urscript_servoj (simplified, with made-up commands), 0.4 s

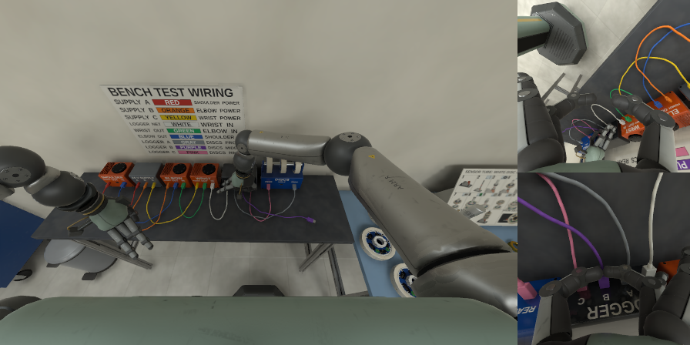R joints 78 0 -101 66 -67 -10 67, 562 77 36, 11 10 -99, 2 99 11, 0, tips 0 -11 128, 23 103 128, 0 6 130, -23 88 140. L joints 120 93 -125 130 -79 2 -18, 348 390 162, 5 -17 -98, 82 56 -6, 19, tips 0 19 129, 23 -101 131, 0 -17 130, -23 -102 129. Torso joints 842. Base. Head 0 51. Camera 132 3 703, 63 0 -78, 0 -100 0
right: servoj([1.3654, -0.0050, -1.7643, 1.1564, -1.1699, -0.1696, 1.1772])
right: rq_move(255)
right: set_thumb([0.000, -0.011, 0.128])
right: set_index([0.023, 0.103, 0.128])
right: set_middle([0.000, 0.006, 0.130])
right: set_ring([-0.023, 0.088, 0.140])
left: servoj([2.0962, 1.6263, -2.1749, 2.2686, -1.3806, 0.0317, -0.3202])
left: rq_move(217)
left: set_thumb([0.000, 0.019, 0.129])
left: set_index([0.023, -0.101, 0.131])
left: set_middle([0.000, -0.017, 0.130])
left: set_ring([-0.023, -0.102, 0.129])
set_torso([0.842])
set_base([0.000, 0.000, 0.0000])
set_head([0.0017, 0.8902])

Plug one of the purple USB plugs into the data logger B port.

right: servoj([1.3656, -0.0029, -1.7636, 1.1622, -1.1704, -0.1713, 1.1791])
right: rq_move(244)
right: set_thumb([0.000, -0.015, 0.129])
right: set_index([0.023, 0.102, 0.129])
right: set_middle([0.000, 0.014, 0.131])
right: set_ring([-0.023, 0.102, 0.130])
left: servoj([2.0970, 1.6288, -2.1738, 2.2711, -1.3824, 0.0314, -0.3199])
left: set_thumb([0.000, 0.020, 0.129])
left: set_index([0.023, -0.103, 0.128])
left: set_middle([0.000, -0.017, 0.131])
set_base([0.000, 0.000, 0.0001])
set_head([0.0029, 0.8878])
